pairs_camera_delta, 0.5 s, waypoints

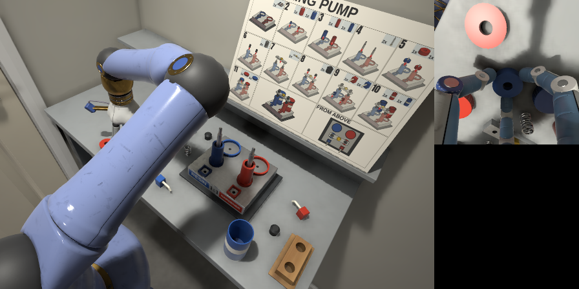R -265 -19 774, -9 68 73, 47 -62 64, 38, tips 0 -24 147, 23 14 147, -26 15 147. Base. Camera 589, 8 -68 -73

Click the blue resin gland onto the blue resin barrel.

position x=+0 y=-1 z=-1 grip=-19 thumb thumb_x=+0 thumb_y=+24 thumb_z=-12 index index_x=-25 index_y=-15 index_z=-15 middle middle_x=+28 middle_y=-16 middle_z=-16
